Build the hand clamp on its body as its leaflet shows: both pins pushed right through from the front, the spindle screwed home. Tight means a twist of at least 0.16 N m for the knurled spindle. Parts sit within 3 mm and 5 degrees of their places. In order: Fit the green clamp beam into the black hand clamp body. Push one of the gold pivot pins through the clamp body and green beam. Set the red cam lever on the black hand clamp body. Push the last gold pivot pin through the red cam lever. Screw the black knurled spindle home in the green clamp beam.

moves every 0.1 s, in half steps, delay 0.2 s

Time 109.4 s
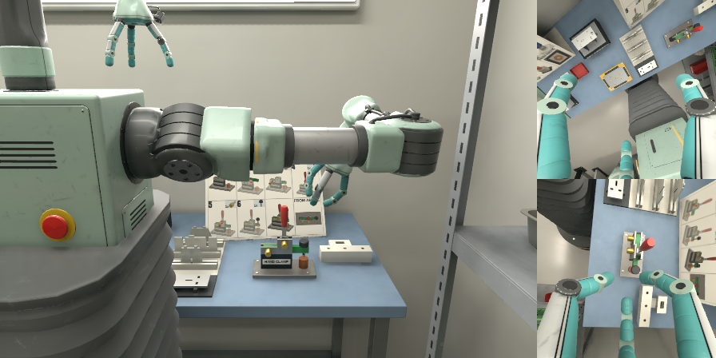C516 R533578473460591507537509592042t500471646i525515647m475515646e560529398 L417492491500600500600500500142t500582647i571459647m429459647e366457448

hold
hold
hold
hold
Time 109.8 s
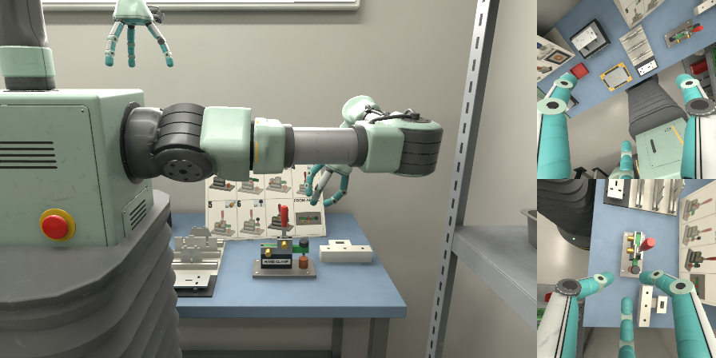C516 R533578473460591507537509592042t500471646i525515647m475515646e560529398 L417492491500600500600500500142t500582647i571459647m429459647e366457448

hold
hold
hold
hold
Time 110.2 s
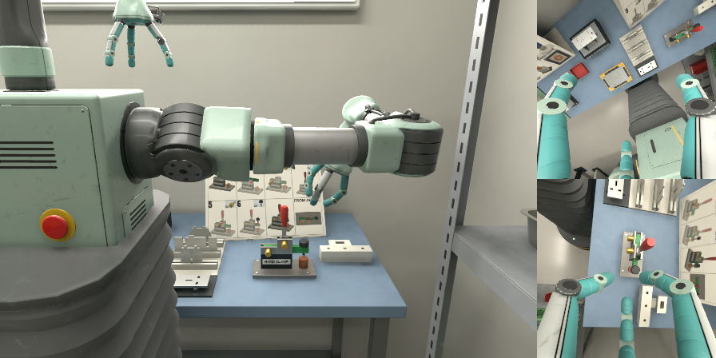C516 R533578473460591507537509592042t500471646i525515647m475515646e560529398 L417492491500600500600500500142t500582647i571459647m429459647e366457448

done
